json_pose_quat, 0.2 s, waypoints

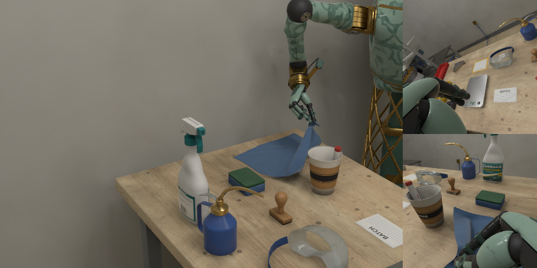R 286 -283 1013, 34 65 -68, 80 -58 -15, 0, tips 13 33 105, 14 45 106, 6 38 52. L 377 -37 1298, 0 0 -100, -100 0 0, 81, tips 13 10 103, 18 -89 104, 3 -89 105. Camera 1943 -128 1739, -87 -26 -42, -27 96 -3
{"right": {"position": [0.286, -0.283, 1.013], "rotation": [0.240, -0.830, -0.390, -0.318], "gripper": 0.000, "thumb": [0.013, 0.033, 0.105], "index": [0.014, 0.045, 0.106], "middle": [0.006, 0.038, 0.052]}, "left": {"position": [0.377, -0.037, 1.298], "rotation": [0.000, 0.707, -0.707, -0.001], "gripper": 0.081, "thumb": [0.013, 0.010, 0.103], "index": [0.018, -0.089, 0.104], "middle": [0.003, -0.089, 0.105]}}

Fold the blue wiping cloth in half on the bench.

{"right": {"position": [0.263, -0.298, 0.989], "rotation": [0.213, -0.853, -0.391, -0.272], "thumb": [0.014, 0.052, 0.097], "index": [0.017, 0.024, 0.097], "middle": [0.006, 0.038, 0.053]}, "left": {"position": [0.378, -0.036, 1.297], "rotation": [0.000, 0.707, -0.707, -0.002]}}
